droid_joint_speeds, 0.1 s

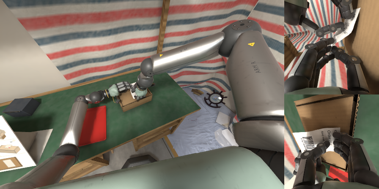R joints 109 24 -118 112 -55 -16 -21, 567 -57 839, 42 13 -90, -86 -26 -44, 7, tips 0 -13 145, 23 11 147, 0 12 147, -23 12 147. L joints 25 13 -9 80 -67 9 5, 618 -8 871, 29 -96 -2, 21 8 -97, 0, tips 0 7 144, 23 -2 146, 0 -6 147, -23 5 143. Torso joints 632. Base. Head -10 50. Camera 131 -13 1354, 63 -11 -77, -17 -99 0

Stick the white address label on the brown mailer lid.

[-0.04, -0.02, -0.01, -0.04, 0.02, -0.02, -0.03, 0.94, 0.000, 0.000, 0.000, 0.000, 0.000, 0.000, 0.000, 0.000, 0.000, 0.000, 0.000, 0.000, -0.01, 0.00, 0.00, 0.01, 0.00, -0.01, 0.00, 1.00, 0.000, 0.000, 0.000, 0.000, 0.000, 0.000, 0.000, 0.000, 0.000, 0.000, 0.000, 0.000, 0.000, 0.000, 0.000, 0.00, 0.00, 0.00]
